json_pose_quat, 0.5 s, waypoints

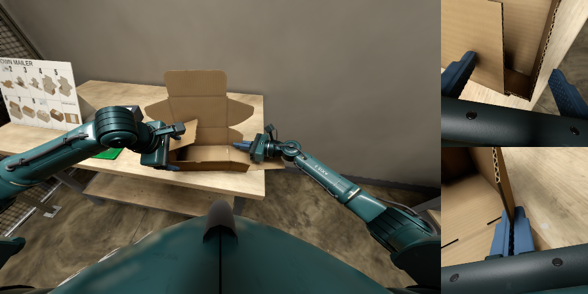R 540 -68 27, 41 88 -25, 91 -42 4, 2. L 414 142 117, 45 -23 -86, -89 -2 -46, 90. Base. Head 0 47. Camera 108 0 470, 68 0 -73, 0 -100 0
{"right": {"position": [0.540, -0.068, 0.027], "rotation": [0.319, -0.659, -0.436, -0.524], "gripper": 0.002}, "left": {"position": [0.414, 0.142, 0.117], "rotation": [0.088, -0.670, 0.694, -0.249], "gripper": 0.090}, "base": [0.000, 0.000, 0.000], "head": [-0.001, 0.819]}

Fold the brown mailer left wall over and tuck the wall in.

{"right": {"position": [0.538, -0.066, 0.021], "rotation": [0.319, -0.654, -0.436, -0.530], "gripper": 0.000}, "left": {"position": [0.455, 0.118, 0.103], "rotation": [0.062, -0.700, 0.701, -0.119]}, "head": [0.000, 0.816]}
